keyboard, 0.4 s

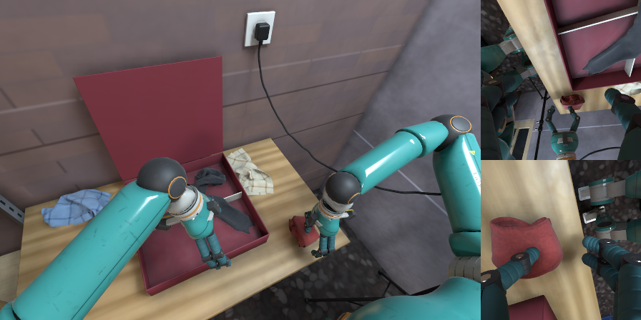R 268 651 272, 1 99 -11, 21 -11 -97, 53, tips 0 -35 146, 12 34 147, -12 34 147. L -6 515 220, 37 93 5, -14 0 99, 110, tips 0 64 146, 12 -63 147, -12 -63 147. Base. Camera 1447, 6 75 65, 100 -8 0

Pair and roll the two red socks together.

R> a2 w10
